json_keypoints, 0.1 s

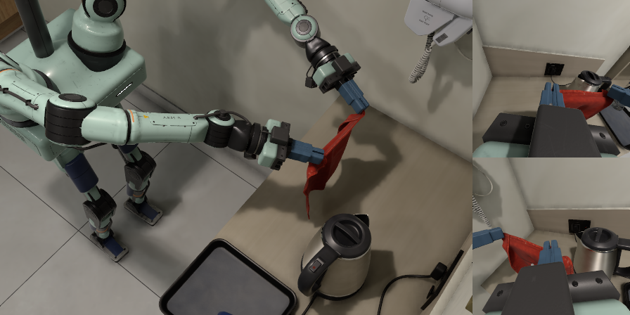R 669 134 1013, 85 47 -23, 48 -87 -1, 3. L 673 308 1019, 92 -29 -25, -29 -96 4, 3. Camera 932 -487 2010, -33 43 -84, 78 62 0
{"right": {"points": [567.0, 77.1, 1041.0, 663.3, 144.0, 1013.3, 674.4, 124.1, 1013.0]}, "left": {"points": [562.7, 342.9, 1050.0, 669.9, 296.7, 1020.0, 676.6, 318.6, 1019.0]}}

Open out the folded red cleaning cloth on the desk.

{"right": {"points": [572.3, 73.2, 1048.8, 670.0, 139.2, 1024.1, 679.8, 121.8, 1024.1]}, "left": {"points": [561.9, 352.1, 1057.6, 672.2, 310.5, 1032.7, 678.0, 331.4, 1032.7]}}
